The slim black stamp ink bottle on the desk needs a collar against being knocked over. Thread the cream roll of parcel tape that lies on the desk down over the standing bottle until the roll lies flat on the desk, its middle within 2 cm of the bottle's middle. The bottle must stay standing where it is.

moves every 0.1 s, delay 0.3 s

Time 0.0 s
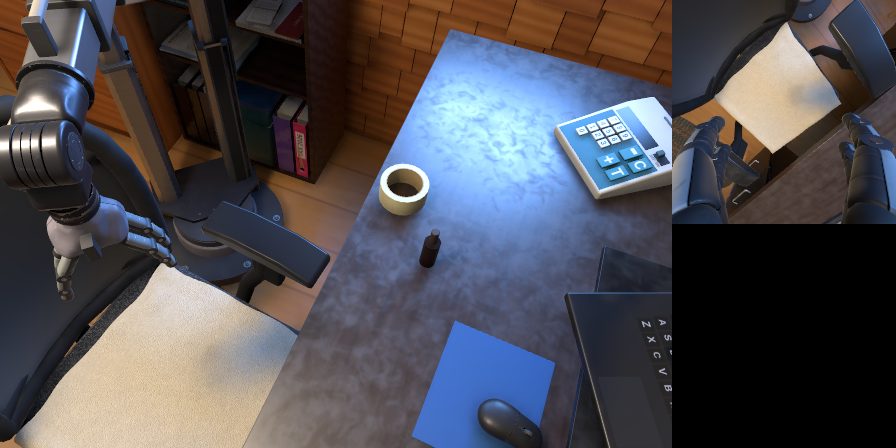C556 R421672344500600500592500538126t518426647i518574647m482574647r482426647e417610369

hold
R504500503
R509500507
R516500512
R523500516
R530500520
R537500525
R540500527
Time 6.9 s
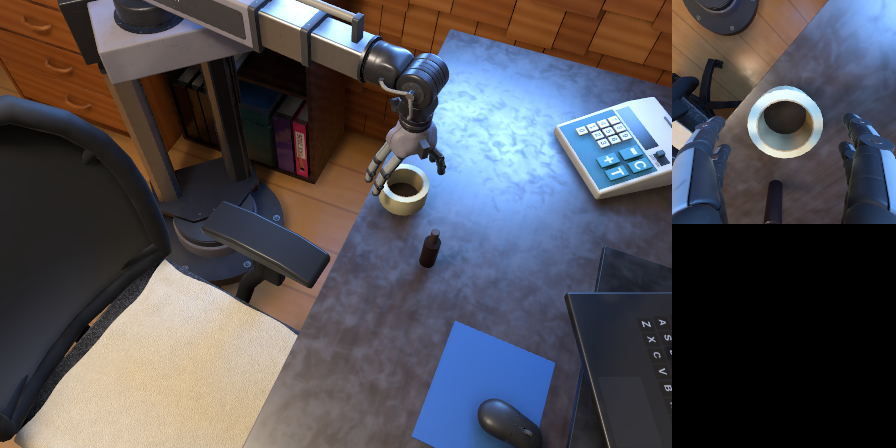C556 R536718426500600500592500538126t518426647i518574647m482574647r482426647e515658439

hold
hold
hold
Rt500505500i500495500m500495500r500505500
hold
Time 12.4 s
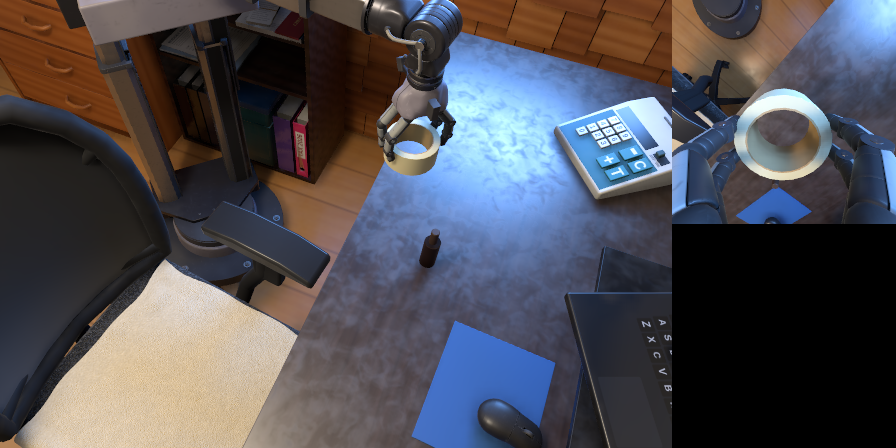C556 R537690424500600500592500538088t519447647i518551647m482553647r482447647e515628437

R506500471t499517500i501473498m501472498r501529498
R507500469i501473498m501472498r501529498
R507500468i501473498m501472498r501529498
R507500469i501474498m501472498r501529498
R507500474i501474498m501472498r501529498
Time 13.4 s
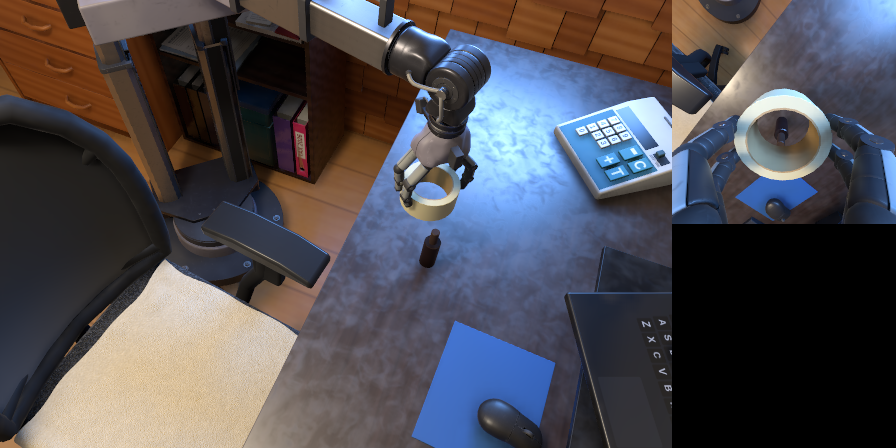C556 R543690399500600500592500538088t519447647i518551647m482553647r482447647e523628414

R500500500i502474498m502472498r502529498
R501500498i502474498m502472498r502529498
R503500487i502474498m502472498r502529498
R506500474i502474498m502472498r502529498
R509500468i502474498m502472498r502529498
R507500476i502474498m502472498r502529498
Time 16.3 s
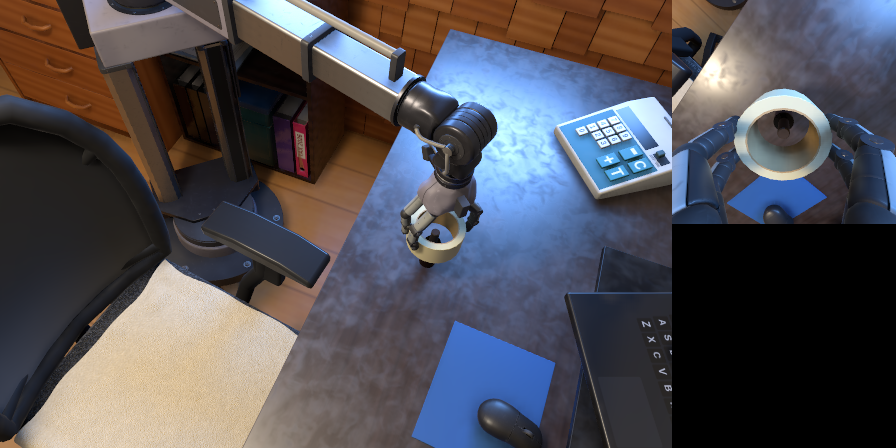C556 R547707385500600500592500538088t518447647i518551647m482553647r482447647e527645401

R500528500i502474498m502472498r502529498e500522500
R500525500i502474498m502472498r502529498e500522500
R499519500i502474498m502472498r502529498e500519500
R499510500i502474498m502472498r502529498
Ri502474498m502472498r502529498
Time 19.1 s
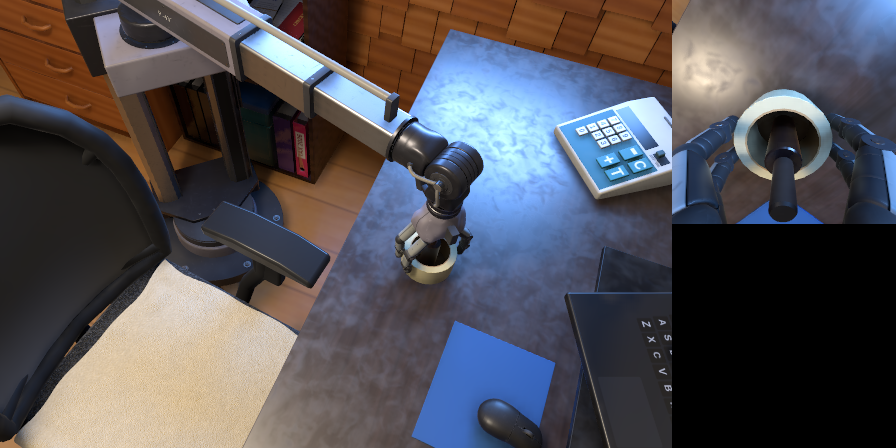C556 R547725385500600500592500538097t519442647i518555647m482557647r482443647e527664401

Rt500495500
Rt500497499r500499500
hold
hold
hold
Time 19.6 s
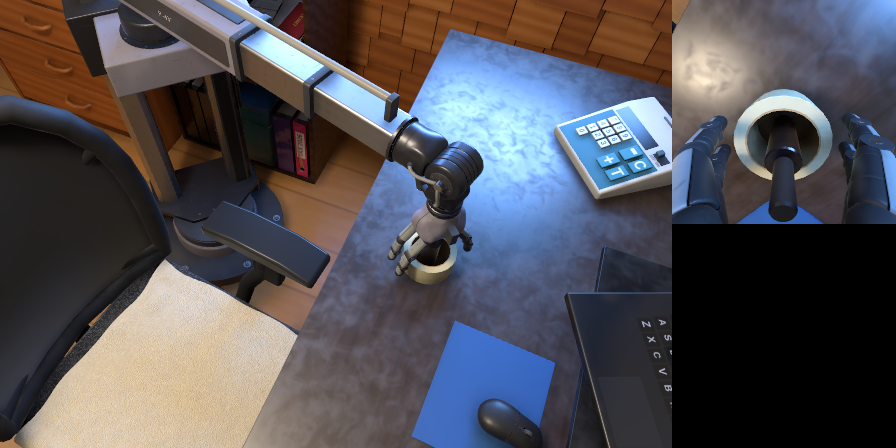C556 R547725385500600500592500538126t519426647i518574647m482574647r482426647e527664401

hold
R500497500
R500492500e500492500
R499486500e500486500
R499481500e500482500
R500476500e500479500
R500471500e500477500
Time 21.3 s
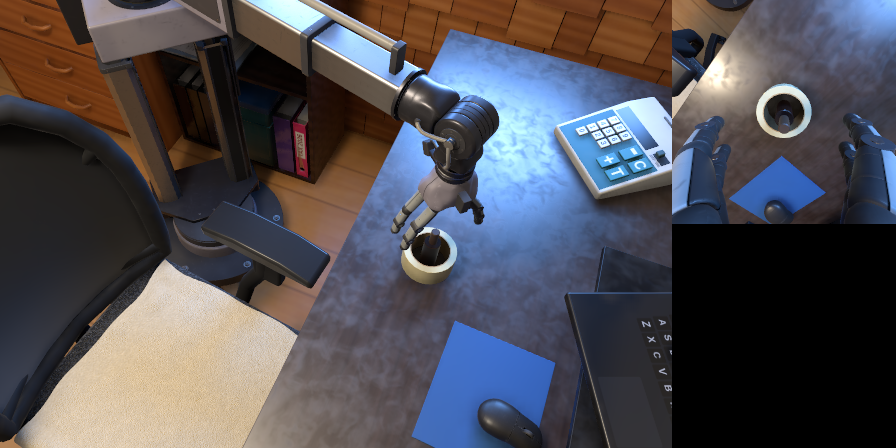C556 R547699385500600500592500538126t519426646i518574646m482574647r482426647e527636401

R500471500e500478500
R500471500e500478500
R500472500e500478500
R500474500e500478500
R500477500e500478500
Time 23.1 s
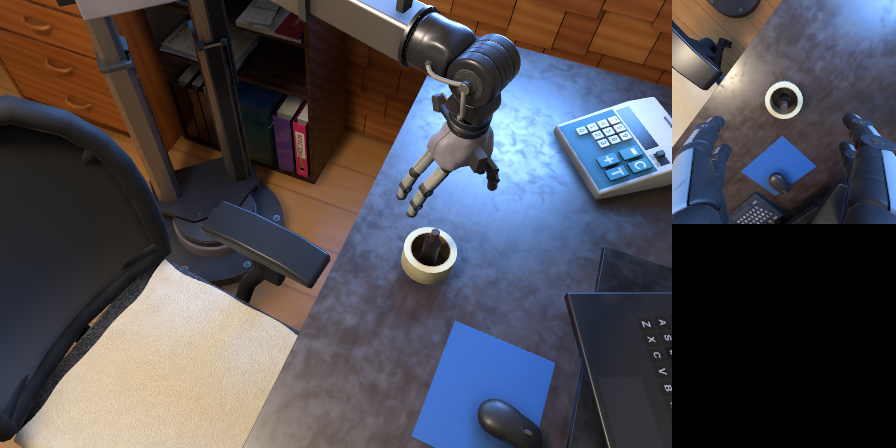C556 R547676385500600500592500538126t519426646i518574646m482574647r482426647e527614401

done
